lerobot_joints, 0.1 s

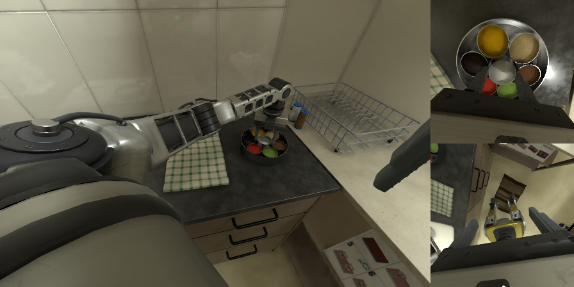R joints 120 25 -76 114 126 -101 96, 276 -50 1238, 0 0 -100, 0 -100 0, 110. L joints 64 23 -47 47 51 -94 41, 591 276 926, 0 0 -100, 46 -89 0, 58. Torso joints 486. Base. Head 46 43. Camera 98 59 1364, 51 52 -68, 72 -70 0
{"right_j1.pos": 119.5, "right_j2.pos": 25.0, "right_j3.pos": -76.3, "right_j4.pos": 114.1, "right_j5.pos": 125.8, "right_j6.pos": -101.0, "right_j7.pos": 96.0, "right_grip.pos": 100, "left_j1.pos": 63.5, "left_j2.pos": 23.0, "left_j3.pos": -47.1, "left_j4.pos": 46.7, "left_j5.pos": 50.9, "left_j6.pos": -94.0, "left_j7.pos": 40.6, "left_grip.pos": 52, "t1.pos": 485.6, "forward.pos": 0.0, "left.pos": 0.0, "turn_left.pos": 0.0, "pan.pos": 45.8, "tilt.pos": 43.1}

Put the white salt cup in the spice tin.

{"right_j1.pos": 119.5, "right_j2.pos": 25.0, "right_j3.pos": -76.2, "right_j4.pos": 114.1, "right_j5.pos": 125.8, "right_j6.pos": -101.0, "right_j7.pos": 96.1, "right_grip.pos": 100, "left_j1.pos": 63.3, "left_j2.pos": 22.9, "left_j3.pos": -47.1, "left_j4.pos": 46.3, "left_j5.pos": 50.8, "left_j6.pos": -93.4, "left_j7.pos": 40.4, "left_grip.pos": 50, "t1.pos": 485.6, "forward.pos": 0.0, "left.pos": 0.0, "turn_left.pos": 0.0, "pan.pos": 45.8, "tilt.pos": 43.1}
